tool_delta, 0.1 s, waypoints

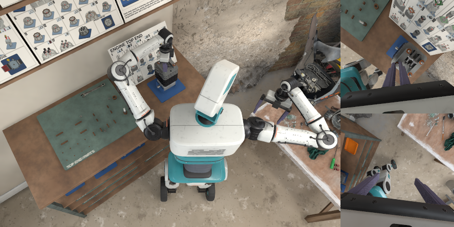R 569 1286 634, -10 98 -18, 87 0 -49, 128. L -6 1202 895, 0 100 0, 10 0 99, 12. Base. Camera 1465, 2 89 45, 100 -2 0

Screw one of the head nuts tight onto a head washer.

R499501500500500501500 L500498500500500519488 B500500500
